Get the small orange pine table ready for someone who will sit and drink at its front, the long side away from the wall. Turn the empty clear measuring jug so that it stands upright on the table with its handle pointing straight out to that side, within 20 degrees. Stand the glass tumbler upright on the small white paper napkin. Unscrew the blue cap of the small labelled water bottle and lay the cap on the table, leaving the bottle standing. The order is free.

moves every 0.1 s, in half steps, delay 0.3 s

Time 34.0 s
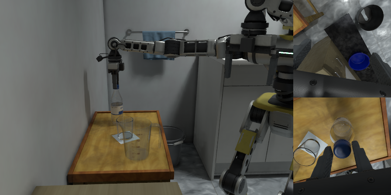C518 R461581549500600500507500600037e532533556 L575541422500600500574500433110e640504399

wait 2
R502494500 L498502502502498500500
R502488500 L497506507504496499500e502494502
R502482500 L495510511508494501500e500492502
R504478497 L496512513510492501500e502498500
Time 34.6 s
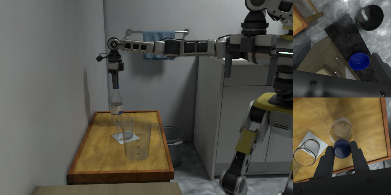C518 R460581549500600500507500600031e532533556 L575541422500600500574500433110e640504399

R506472497 L494514515512490500500
R510466499 L492516517512490500500
R514462498 L491518521514488502500
R518460495 L489520524516486502500
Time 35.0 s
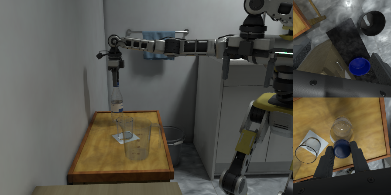C518 R461577548500600500507500600031e532532557 L573544425500600507578505438110e640504399

R523460493 L490522528520484501500
R527460490 L488524530522482499500
R533460487 L486524530522482501500
R538464484 L484524531522482501500
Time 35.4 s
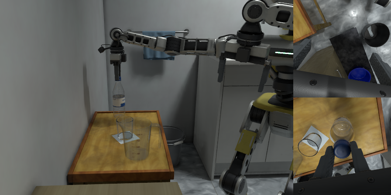C518 R465568548500600500507500600031e534530561 L571548430498598519584512447110e640509398

R544472482 L484524531522482501500
R543480474 L484524533522482501500
R542486470 L484524533522480501500
R542488468 L484524531522480501500
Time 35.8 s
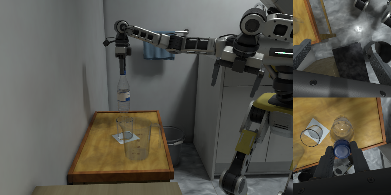C518 R472561545500600500507500600031e536529565 L568553436495594533590519460110e639514397

R544490467 L484524529523482503500
R542492466 L484524529523482503500
R541494464 L482522531522482501500
R541494462 L482520533522482501500
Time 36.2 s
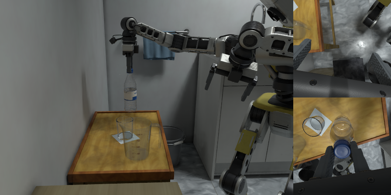C518 R481558538500600500507500600031e540528571 L565558443488588547594525477110e639520395

R541494462 L483520535524482501500
R541496460 L482520533524480501500
R541498462 L482520531522480501500
R541498462 L480518531522482501500
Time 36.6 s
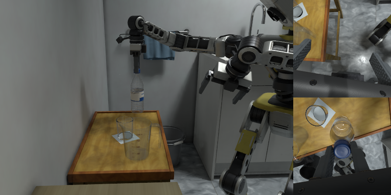C518 R491557530500600500507500600031e542527574 L561563451479577560596528496110e640530394

R541496462 L480518531522482501500
R541494460 L480518531522482501500
R543494460 L482518531522480501500
R543496460 L482518533522480501500
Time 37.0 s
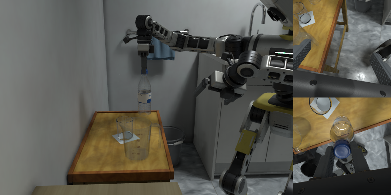C518 R500556521500600500507500600031e542527574 L556567457470566569595528515110e640538394

R541498462 L480516533522482501500
R541498462 L478516531522482501500
R539498462e490498487 L478516529522480501500
R537498462e490496483 L480516531523482503500e502542514
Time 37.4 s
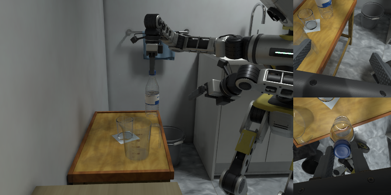C518 R508555514500600500507500600031e541528572 L553571463461556573592525530110e641544395

R537498462 L480516531523482503500e502544516
R537498460 L480518529522482501500
R539498462 L480512527522482501500
R537500464 L480512529522482501500
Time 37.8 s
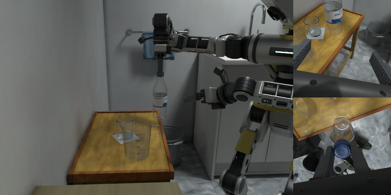C518 R517555505500600500507500600031e538528568 L548575471449541576586518548110e641554399

R533498465 L480510529518482501500
R530498467 L482510527518484499500
R526498472 L483508523516486500500
R525500476 L487508520514488500500
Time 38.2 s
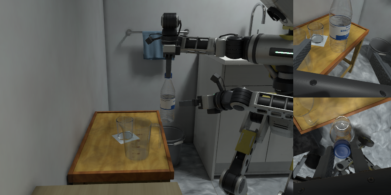C518 R524555498500600500507500600031e535528564 L544577476440530574579511560110e641560402

R521498481 L488504516512490500500
R518498483 L490504514510492501500
R514498486 L492504511506494501500
R511500490 L495502509504494501500
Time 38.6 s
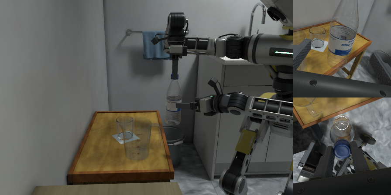C518 R530555492500600500507500600031e532529557 L540579481432521570572503569110e639564406

R505500495
R502500498 L500500502502500500500
hold
hold
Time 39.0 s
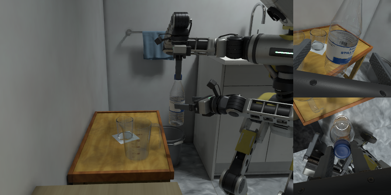C518 R533554489500600500507500600031e531529555 L539579484429518568570500572110e639564407

L495502505
L489504510
L484506514
L480508519
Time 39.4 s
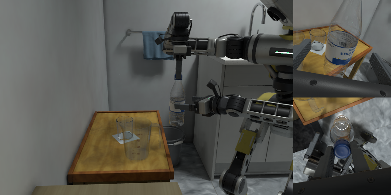C518 R533554489500600500507500600031e531529555 L539579484430517569570500572110e639565407

L479508521
L477508521500500500495
L479508519
L480510519500498500489
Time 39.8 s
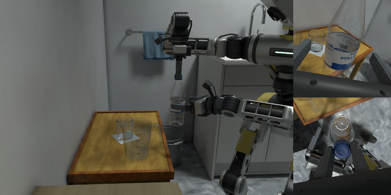C518 R533554489500600500507500600031e531529555 L535581487430517569570500571110e636567411

L480508519
L480508519500500500489
L482506515
L487506510
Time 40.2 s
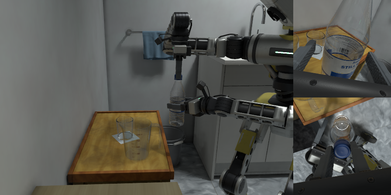C518 R533554489500600500507500600031e531529555 L531582491429517569570500572094e633569418

hold
L498500502
hold
hold
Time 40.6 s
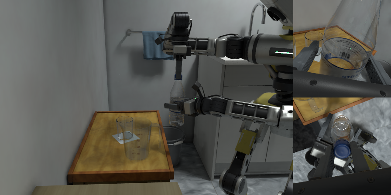C518 R533554489500600500507500600031e531529555 L527584494430517569570500572083e630570423

L500500500500500500493
hold
L500500500500500500493
hold
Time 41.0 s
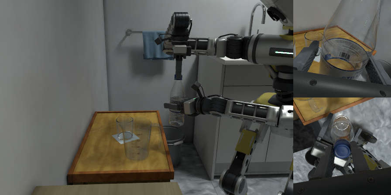C518 R533554489500600500507500600031e531529555 L527584494429517569570500572076e630570423

L500500500500500500493
hold
L500500500500500500493
hold
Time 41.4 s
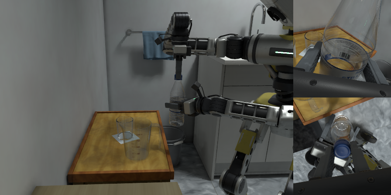C518 R533554489500600500507500600031e531529555 L527584494429517569570500572062e630570423

L500500500500500500493
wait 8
R500500500500492500500
R500500500500476500500
R502500500500462500500
R502498500500456500500
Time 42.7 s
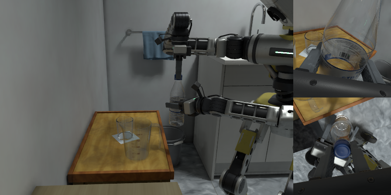C518 R533554489500600500507500600031e531529555 L527584494429517569570500572061e630570423

R500498500500454500500
R500498500500454500500
R500500500500456500500
R500500500500458500500
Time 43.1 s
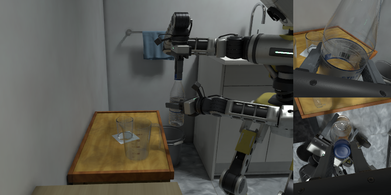C518 R533554489500600500481500598031e531530555 L527584494429517568569500572061e630570423

R500500500500458500500
R500500500500458500500
R500500500500460500500
R500498500500460500500
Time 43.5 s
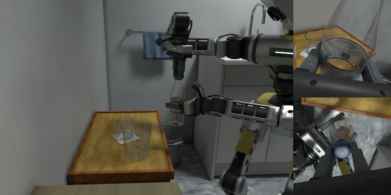C518 R533554489500600500454500589031e531530555 L527584494429517569570500572061e630570423

R500498500500458500500
R500500500500460500500
R500500500500476500500
hold
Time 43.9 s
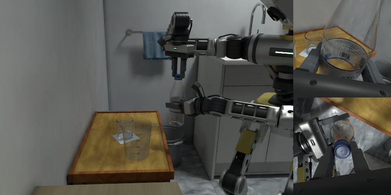C518 R533554489500600500427500568031e531530554 L527584494429517569570500572061e630570423

hold
R500500500500492500500
R500500500500450500500
R500500500500406500500
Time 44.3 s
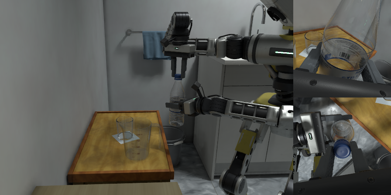C518 R533554489500600500417500556031e531530554 L527584494429517569570500572061e630570423

R500500500500386500500
R502500500500382500500
R502498500500380500500
R500498500500380500500
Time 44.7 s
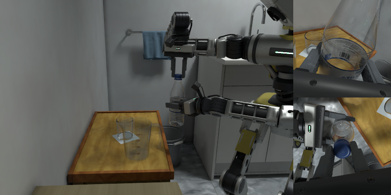C518 R533554489500600500403500524031e531531554 L527584494429517569570500572061e630570423

R500500500500380500500
R500500500500380500500
R500500502502380500500
R500500502502380500500 L500500500
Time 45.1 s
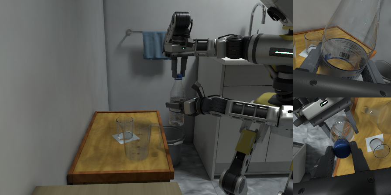C518 R533554489499600500426500432031e531532554 L527584494429517569570500572061e630570423

R500500500500380500500
R500500500500380500500
R500500500502380500500
R500498500502380500500
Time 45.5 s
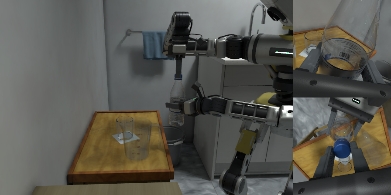C518 R533554489500600500506500400031e531532554 L527584494429517569570500572061e630570424

R500500500500388500500
R500500502500430500500
R500500502500474500500
hold
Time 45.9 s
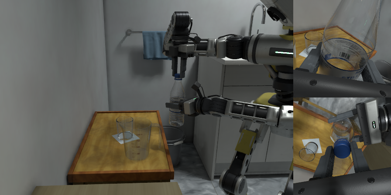C518 R533554489500600500581500441031e531531554 L527584494429517569570500572061e630570424

R500500500
R500500500500500500500
R500498500
R500496500e500490502
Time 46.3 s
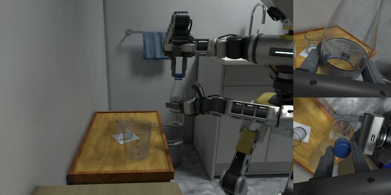C518 R533554489500600499591500459031e531532554 L527584494429517569570500572061e630570423

hold
hold
hold
R500500500500500500517
hold
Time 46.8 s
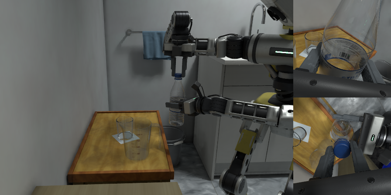C518 R533554489500600500591500459031e531530554 L527584494429517569570500572061e630570424

hold
hold
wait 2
R500500500500526500500
R500500500500574500500
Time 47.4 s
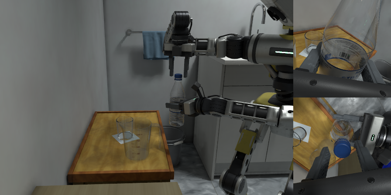C518 R533554489500600499591500459048e531530554 L527584494429517569570500572061e630570424

R500500500500608500500
R500500500500620500500
R500500500500622500500
R500500500500622500500
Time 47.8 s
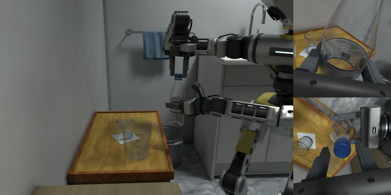C518 R533554489500600500571500430048e531530554 L527584494429517569570500572061e630570424

R500500500500622500500
R500500500500622500500
R500500500500622500500
R500500500498622500500
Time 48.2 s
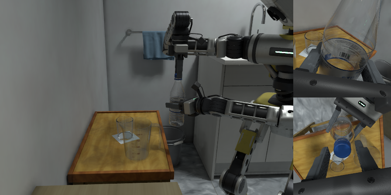C518 R533554489499600500479500402048e531530554 L527584494429517569570500572061e630570424

R500502500500620502500
R500502500500620500500
R500500500500622500500
R500500500500622500500
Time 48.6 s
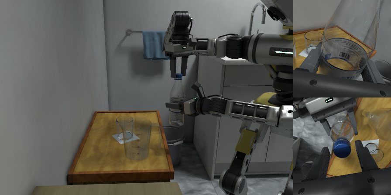C518 R533554489500600500416500446048e531530554 L527584494429517569570500572061e630570424

R500500500500594500500
R500500500500548500500
hold
hold
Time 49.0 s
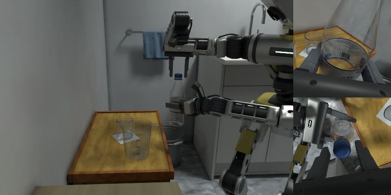C518 R533554489500600501407500536048e531530554 L527584494429517569570500572061e630570424

hold
hold
R500500500500500500460
R500500500500500500460
R500500500500500500460
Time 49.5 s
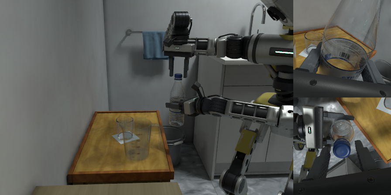C518 R533554489500600501409500541048e531530554 L527584494429517569570500572061e630570424

R500500500500500500490
R500500500500500500490
R500500500500500500490
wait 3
R500500500500474500500
R500500500500430500500
R500500500500398500500
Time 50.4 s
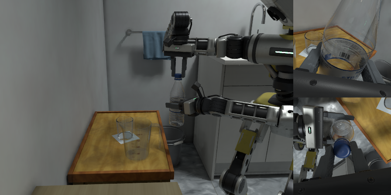C518 R533554489500600501409500541031e531530554 L527584494429517569570500572061e630570424

R500500500500388500500
R500500500500386500500
R500500500500386500500
R500500500500388500500
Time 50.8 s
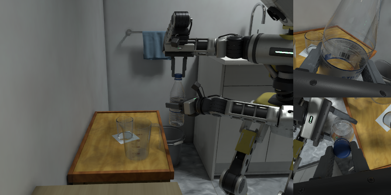C518 R533554489500600501401500488031e531531554 L527584494429517569570500572061e630570424

R500500498500388500500
R500500500500386500500
R500498500500386500500
R500498500500386500500
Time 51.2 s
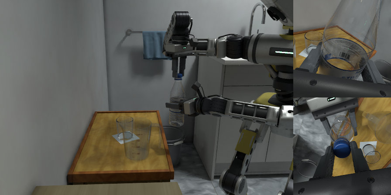C518 R533554489499600500434500425031e531531554 L527584494429517569570500572061e630570424

R500498500500388500500
R500500500502388500500
R500500500500386500500
R500500500500386500500
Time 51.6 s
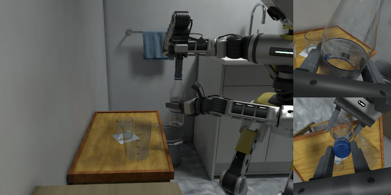C518 R532554489499600499512499401031e531531554 L527584494429517569570500572061e630570424

R500500500500412500500
R500500500500456500500
hold
R500500500
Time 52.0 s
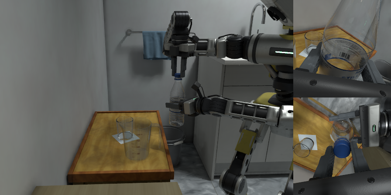C518 R533554489500600499586500449031e531532554 L527584494429517569570500572061e630570424

hold
R500498500500500500500
R500496502e501490506
Re501488508
hold
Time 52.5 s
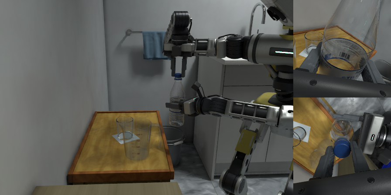C518 R533554489500600499591500459031e531532554 L527584494429517569570500572061e630570424

hold
R500500500
hold
hold
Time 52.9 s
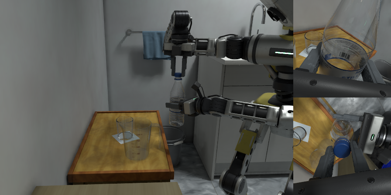C518 R533553489500600499591500459031e531530555 L527584494429517569570500572061e630570423

hold
R500498498
hold
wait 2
R500498500
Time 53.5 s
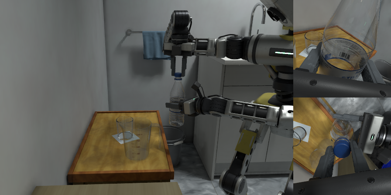C518 R532553489500600499591499459031e531530554 L527584494429517569570500572061e630570423

hold
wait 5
R500496500
R500492500e498488502
R500488500e500486500
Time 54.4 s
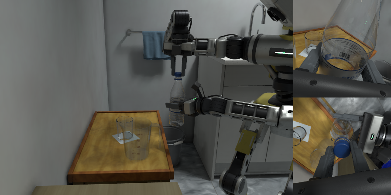C518 R532553489500600499591499459031e531530554 L527584494429517569570500572061e630570423

R500488500e502488502
R500490500e502490500
R500488500e502486500
R500488500e500490500
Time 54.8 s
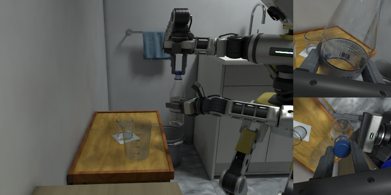C518 R533551489500600499591499459031e531528554 L527584494429517569570500572061e630570424

R500488500e500492500
R500490500e500494500
Re500496500
hold
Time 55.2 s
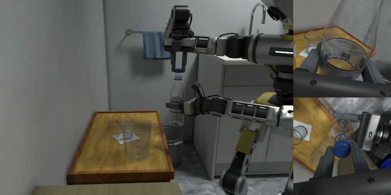C518 R532548489500600499591499459031e531525554 L527584494429517569570500572061e630570424

hold
hold
R497498505
R492498511
R485496520
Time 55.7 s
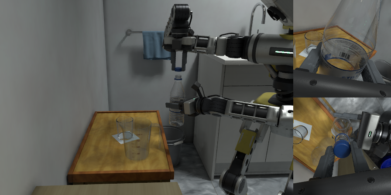C518 R532547489500600499591499459031e531525554 L527584494429517569570500572061e630570424

R481498525e512494529
R476498532500506500500e515492532
R473498536500514500500e515498532
R469500541500522500500e517502534
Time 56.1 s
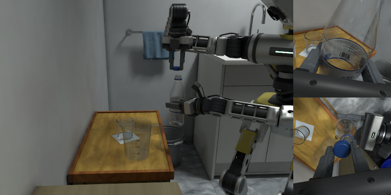C518 R530547493500600499591499459031e533524558 L527584494429517569570500572061e630570424

R466504545500526500500e519502536
R461506552502528500500e524502539
R460508558502530500500
R458508559500532502500
